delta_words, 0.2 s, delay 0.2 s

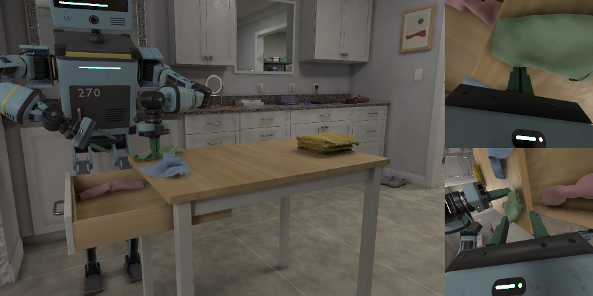R -431 187 1121, 83 49 27, -44 87 -23, 44. L -265 231 1146, 0 100 0, 66 0 76, 3. Base. Camera 1017, 0 18 98, 100 1 0

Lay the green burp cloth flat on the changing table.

R left 7 up 18 near 1 tipaway 2 cw 1 tipright 4 L up 38 away 7 ccw 1 open 3 B500500500
